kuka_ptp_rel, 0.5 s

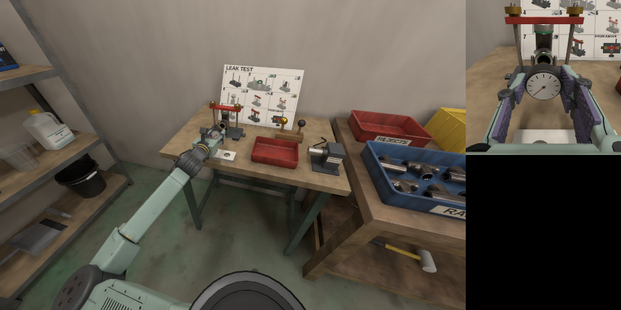R joints -93 66 85 120 146 30 -36, 820 209 73, 99 -8 -15, -8 -100 0, 48. Torso joints 608. Base. Head 11 41. Camera 239 17 485, 74 15 -66, 20 -98 0

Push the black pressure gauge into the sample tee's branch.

PTP_REL {A1 0.90, A2 -0.26, A3 -0.29, A4 -0.85, A5 0.32, A6 -0.13, A7 0.19}
GRIP(39.1)
